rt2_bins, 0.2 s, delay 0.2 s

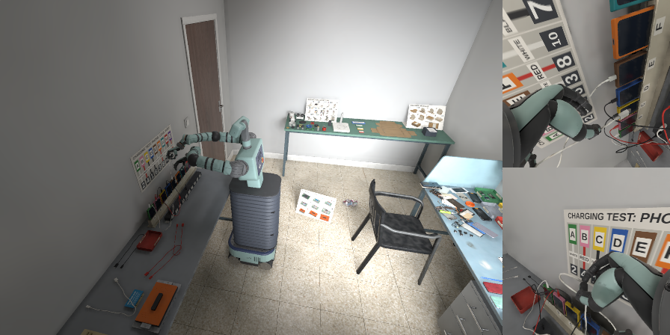R 581 220 1173, -10 72 -69, 95 26 14, 0, tips 15 32 90, 17 44 92, 5 37 55. L 579 148 1043, -1 87 -48, -100 -1 0, 28, tips 12 -19 104, 18 -59 105, 3 -59 105. Base. Camera -368 1616 2147, 19 -81 -55, -97 -22 -1

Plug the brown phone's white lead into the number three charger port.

0 128 128 128 128 128 128 253 128 128 128 128 128 128 128 128 128 129 135 113 128 128 124 167 128 128 128 128 128 128 128 128 128 128 128 128
